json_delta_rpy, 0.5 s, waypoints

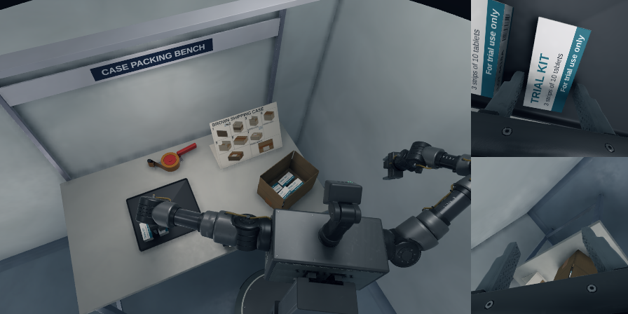R 525 -371 371, 38 0 -93, -93 0 -38, 80. L 253 691 29, 0 0 -100, 53 -85 0, 64. Base. Camera -330 277 1649, 55 4 -83, 10 -100 2

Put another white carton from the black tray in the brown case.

{"right": {"position": {"x": -0.5, "y": -0.5, "z": 0.0}}, "left": {"position": {"x": 0.1, "y": 0.1, "z": 0.8}, "rotation": {"roll": 0.1, "pitch": -0.1, "yaw": 0.0}, "grip": 0.35}}
